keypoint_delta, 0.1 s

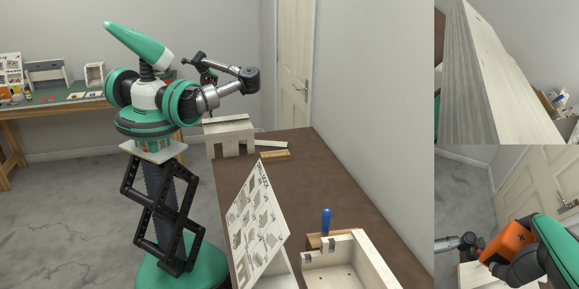R -104 647 1798, -8 100 -3, 48 7 87, 35, tips 23 21 124, 23 73 125, 6 71 125, -10 43 56, -22 42 51. L -3 867 1691, 9 3 -100, -100 2 -9, 13, tips 13 -29 124, 22 -57 125, 3 -57 124, -13 -57 121, -29 -55 109. Base. Camera 971, -4 48 88, 100 8 0

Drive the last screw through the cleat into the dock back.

R500475501507502513492500487t499535488i499485497m499483493r500500500l501499501 L499494501515509501489511499t504463484i499515494m501510495r500503499l502506498 B500500500
